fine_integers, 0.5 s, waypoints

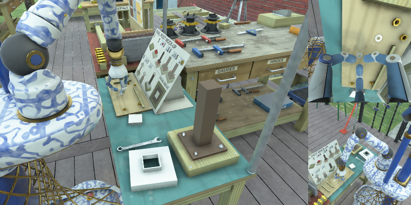R 335 302 792, -1 0 -100, 94 -35 -1, 20, tips 0 -18 132, 16 9 133, -15 9 133. Base. Camera 224 -611 1349, 25 78 -57, 95 -31 -2
33455,30245,79239,-25801,-17857,128,1992,0,-1765,13224,1594,933,13281,-1544,879,13274,0,0,0

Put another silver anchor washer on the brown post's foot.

33525,30131,76955,-25779,-17876,100,2019,0,-1747,13219,1621,940,13296,-1549,892,13268,-2,7,0
